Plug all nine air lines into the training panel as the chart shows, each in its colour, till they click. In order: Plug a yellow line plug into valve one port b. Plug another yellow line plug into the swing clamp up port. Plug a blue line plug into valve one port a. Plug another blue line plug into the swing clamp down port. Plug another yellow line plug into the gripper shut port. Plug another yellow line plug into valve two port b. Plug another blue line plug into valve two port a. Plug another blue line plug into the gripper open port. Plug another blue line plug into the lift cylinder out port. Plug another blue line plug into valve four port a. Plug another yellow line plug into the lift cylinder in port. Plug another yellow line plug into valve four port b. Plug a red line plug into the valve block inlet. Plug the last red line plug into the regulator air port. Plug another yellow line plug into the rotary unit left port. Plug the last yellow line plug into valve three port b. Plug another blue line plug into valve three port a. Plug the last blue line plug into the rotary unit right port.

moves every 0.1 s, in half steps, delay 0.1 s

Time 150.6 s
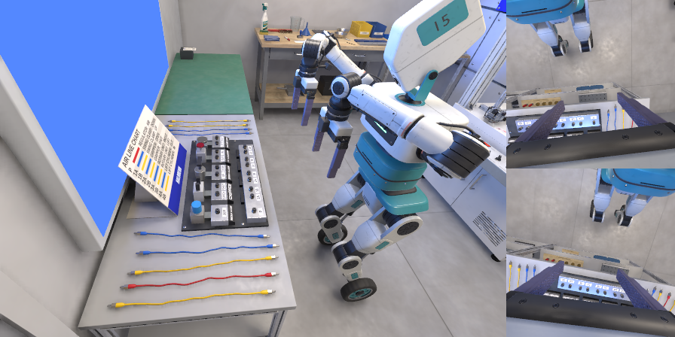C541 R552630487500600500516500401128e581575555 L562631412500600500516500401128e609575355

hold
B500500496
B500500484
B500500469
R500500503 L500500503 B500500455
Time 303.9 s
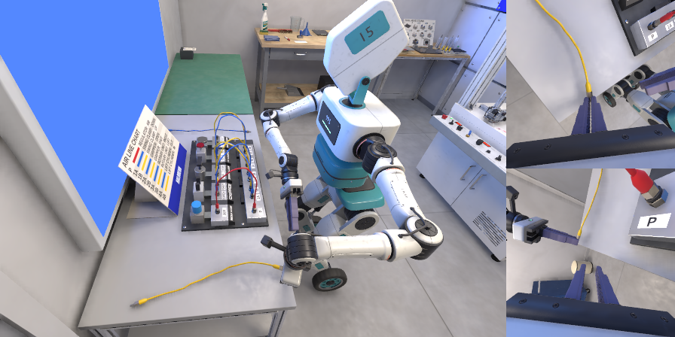C541 R544689385505549413487587548024e526654517 L534692351505594534531467589005e606628338

R504500502 L565520586541540528500
R504500499 L570536574535534528500
R502502496 L561540561530530525500
Re497492497 L536528535518518514500
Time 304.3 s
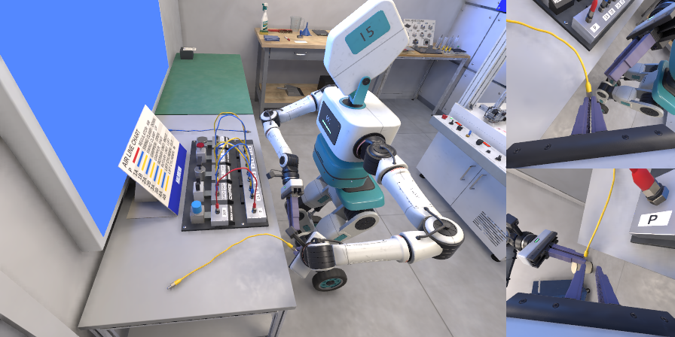C541 R544690385505549413487587548024e526654517 L547697369501582557562455564005e619628339

L512510511
hold
hold
hold
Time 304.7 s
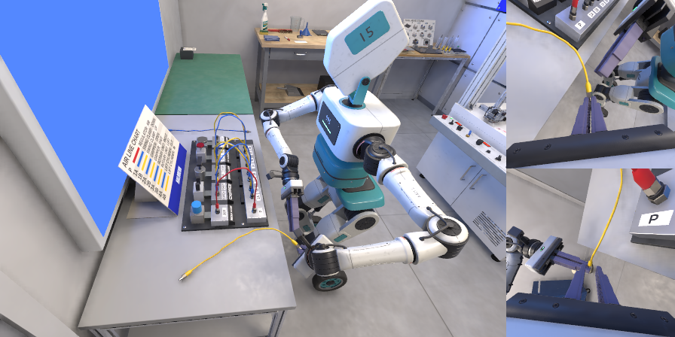C541 R544690385505549413487587548024e525653517 L550699372501579561567454558005e622627339

R501508480
R504518459
R505524451
R503522458 L500500500501500502500
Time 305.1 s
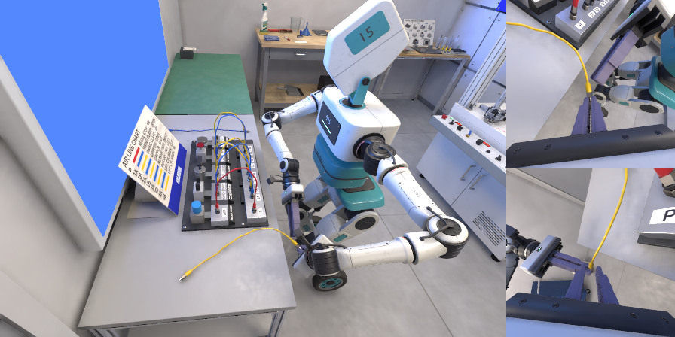C541 R545692379505549413487587548024e527654513 L550699372501579561567454559005e622627339

R500512476
hold
hold
R498500501500500500476
hold
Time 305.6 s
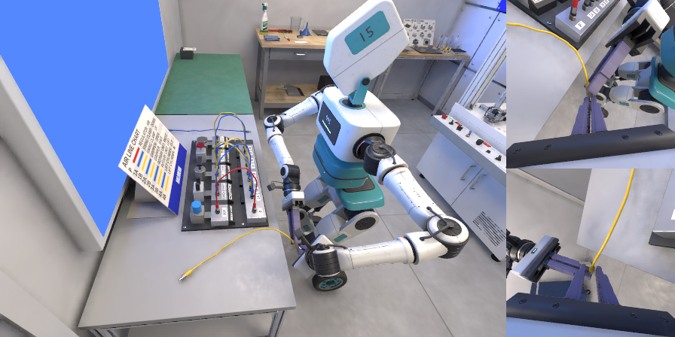C541 R545694374505549413487587548024e530655507 L550699372500579561567454558005e622627339

hold
hold
hold
hold
hold
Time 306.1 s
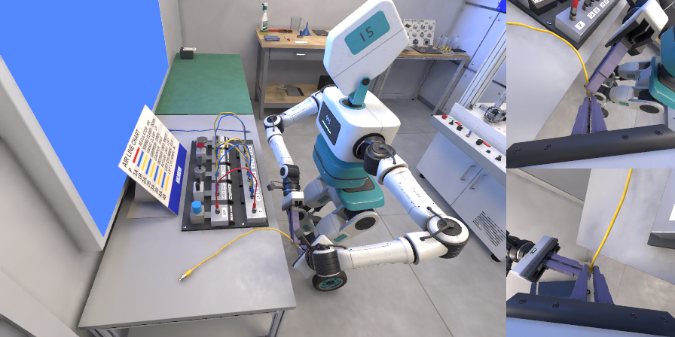C541 R545695374505549413487587548012e530655507 L550699372500579561567454558005e622627339

hold
hold
L500502500500500500514
hold
hold
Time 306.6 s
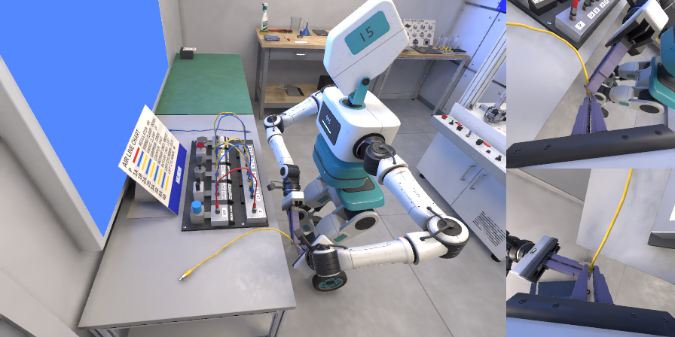C541 R545695374505549413487587548012e530655507 L550699372500579561567454558005e622627339

hold
hold
hold
L499498498497502500505
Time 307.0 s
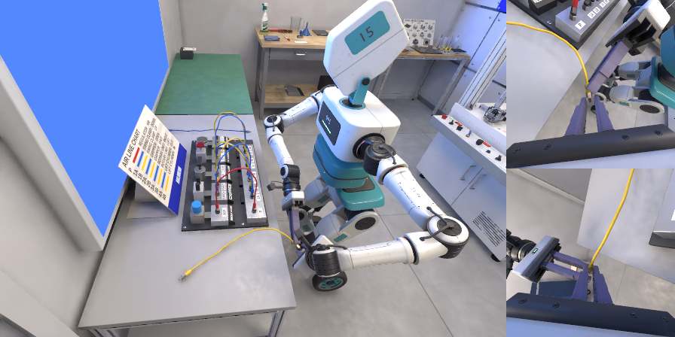C541 R545694374505549413487587548011e530655507 L550699372500579561567454558019e622627339

L483482483491512502500
L461464465483524507500
L442464458472534511500
L429472461465542515500
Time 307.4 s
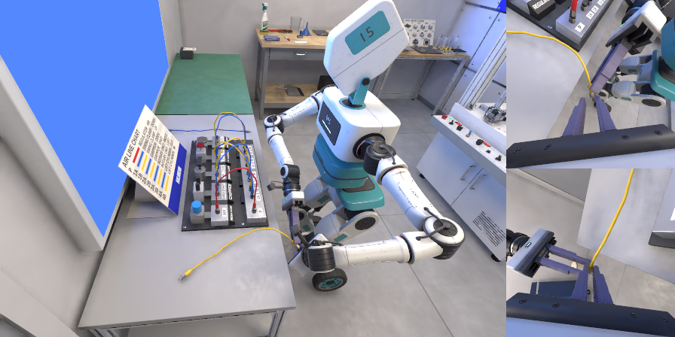C541 R545695374505549413487587548011e530655507 L546695368504583556573460555024e618628339

Re500498500 L423480467464546516500e415494503
L420484469464546516500
L415486471462546517500
L414490475462546517500
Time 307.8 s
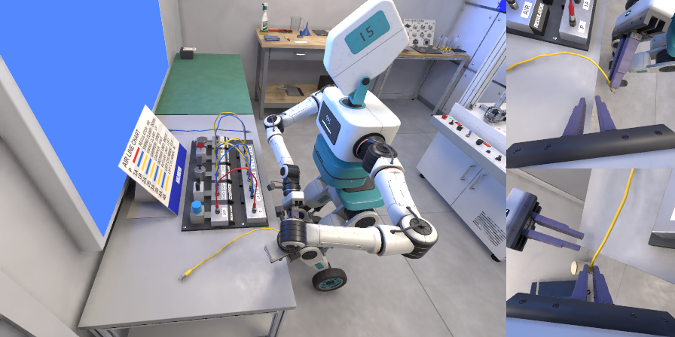C541 R545694374505549413487587548011e530655507 L530690360508595530592482535024e600628339

L409490476462546517500
L408490477462546517500
L402490477462546517500
L398488478463546519500
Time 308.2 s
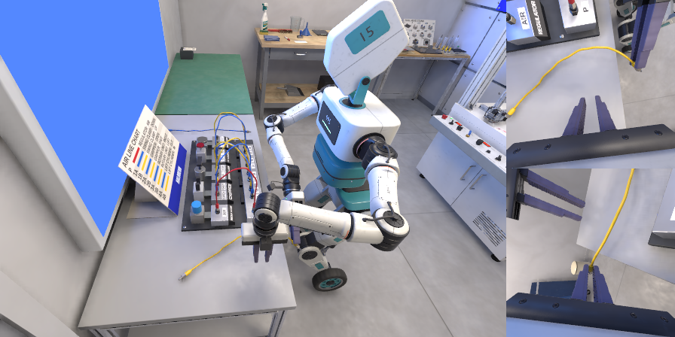C541 R545695374505549413487587548011e530655507 L513688355502600504600497507024e584626343

L391486479462546520500e446488526
L385484481462544520500e444484530
L379480484460544522500e446492532
L379478484459544520500e451498532
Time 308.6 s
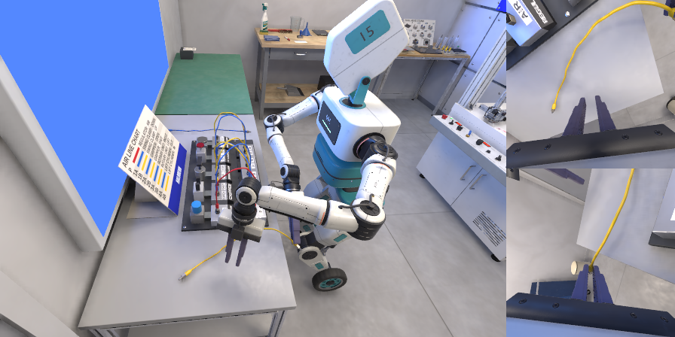C541 R545694374505549413487587548011e530655507 L490685350486597478596508472024e571623349

L385482487459542520500
L392488489459542520500
L411504490462538517500
L434520492468534515500
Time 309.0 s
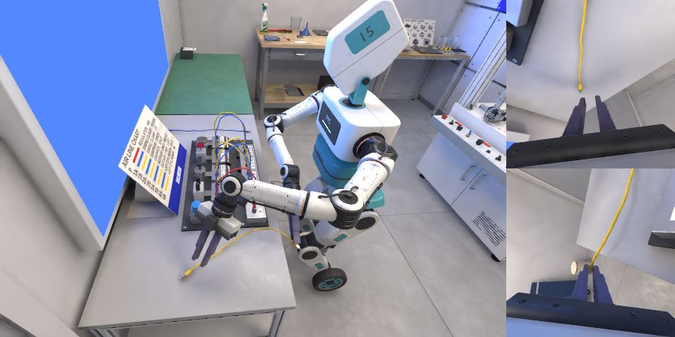C541 R545695374505549413487587548011e530655507 L462680347461581457578505438024e561624356

L462520496481522512500
L487510501492508507500
hold
hold
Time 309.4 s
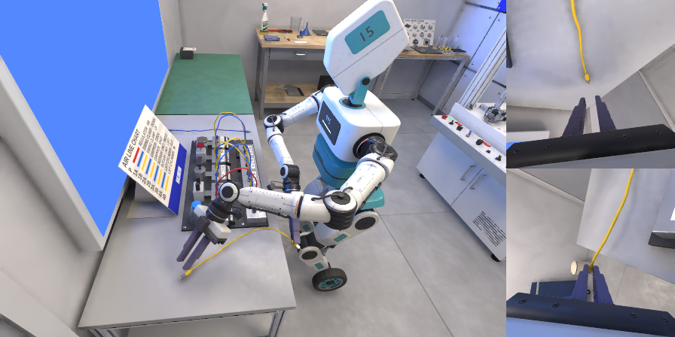C541 R545695374505549413487587548011e530655507 L452682346448571453567500426024e560626357

hold
hold
L502502499
L500502497
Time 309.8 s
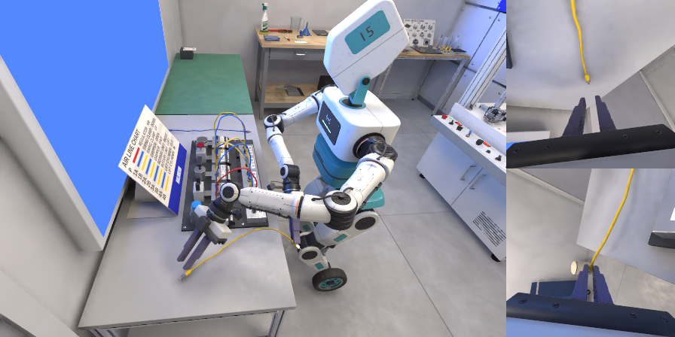C541 R545695374505549413487587548011e530655507 L453683346447571453567500426024e560626357

L500502497
hold
hold
L501534504500502500500
L502566506500504500500
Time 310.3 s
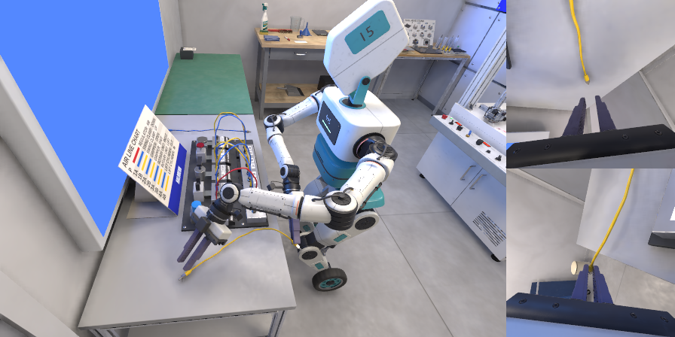C541 R545695374505549413487587548011e530655507 L453683346447571453567500426024e560627357

L501576504
L500566503500502500500
L501540502
hold
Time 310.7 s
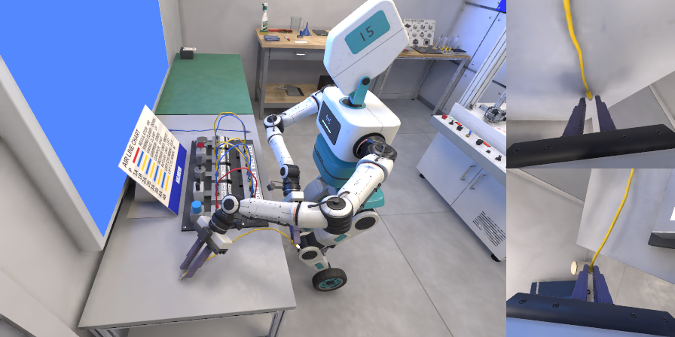C541 R545695374505549413487587548011e530655507 L453696347447571454566500424024e559633358

L500502500
L500502500500500500493
hold
hold
L500502500500500500493
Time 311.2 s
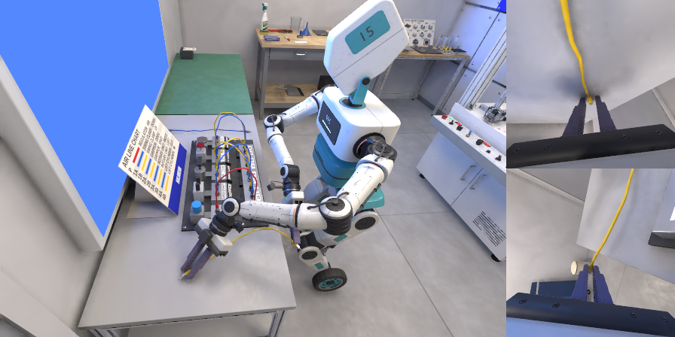C541 R545695374505549413487587548011e530655507 L453699347446570454565500424024e559633358

hold
L500502500502500499495
hold
L500502500500500500495
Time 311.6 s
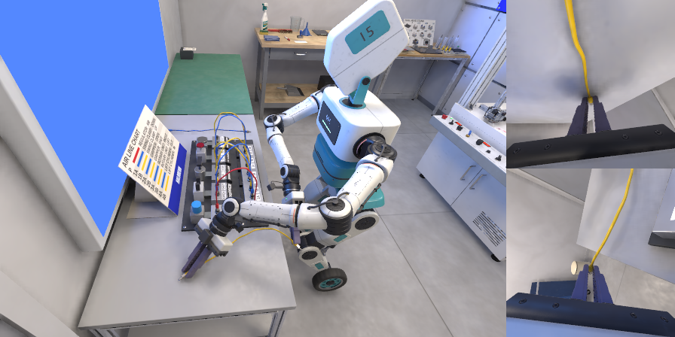C541 R545695374505549413487587548011e530655507 L453699347446571454565500424013e559633358

hold
hold
R498466507500496506500 L507460505507496502500
R496430517502494514500e475440511 L518416511517490507500
